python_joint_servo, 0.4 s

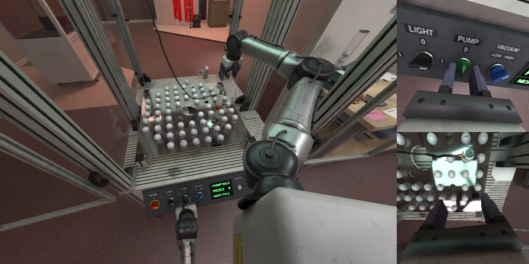R joints 73 122 -71 84 94 -87 23, 135 -808 1158, 8 -15 -99, -86 -52 1, 70. L joints 14 0 -76 92 7 -51 10, 267 -228 747, 25 -66 -71, -93 -36 0, 30. Torso joints 373. Base. Head -80 50. Camera 173 -76 1519, 11 -63 -77, -98 -17 0
right.servo_j([1.280, 2.130, -1.236, 1.473, 1.640, -1.517, 0.401])
right.gripper.move(0.070)
left.servo_j([0.249, -0.002, -1.320, 1.599, 0.124, -0.885, 0.173])
left.gripper.move(0.030)
torso.move(0.373)
base.move(0.000, 0.000, 0.000)
head.move(-1.397, 0.872)

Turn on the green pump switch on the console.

left.servo_j([0.253, -0.026, -1.321, 1.543, 0.125, -0.852, 0.168])
left.gripper.move(0.032)
head.move(-1.395, 0.874)
